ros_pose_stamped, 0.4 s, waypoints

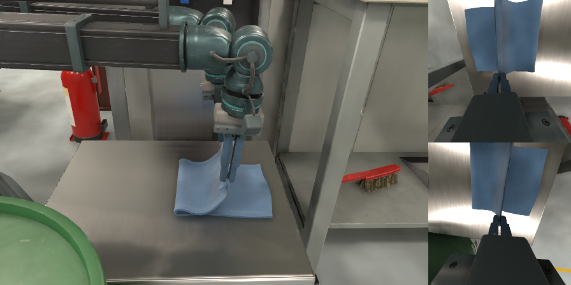R 457 -653 529, -7 7 -100, 70 -71 -10, 5. L 565 -551 529, 7 -7 -100, -70 70 -10, 5. Camera 56 -971 909, 64 57 -52, 68 -74 3
right_pose: {position: {x: 0.4575, y: -0.6531, z: 0.5290}, orientation: {x: -0.924, y: -0.381, z: 0.018, w: 0.045}}
right_gripper: {position: 0.0045}
left_pose: {position: {x: 0.5650, y: -0.5514, z: 0.5292}, orientation: {x: -0.382, y: 0.923, z: -0.044, w: 0.020}}
left_gripper: {position: 0.0045}

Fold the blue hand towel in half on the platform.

right_pose: {position: {x: 0.4627, y: -0.6591, z: 0.5290}, orientation: {x: -0.923, y: -0.380, z: 0.026, w: 0.057}}
right_gripper: {position: 0.0059}
left_pose: {position: {x: 0.5689, y: -0.5559, z: 0.5292}, orientation: {x: -0.382, y: 0.923, z: -0.048, w: 0.022}}
left_gripper: {position: 0.0047}
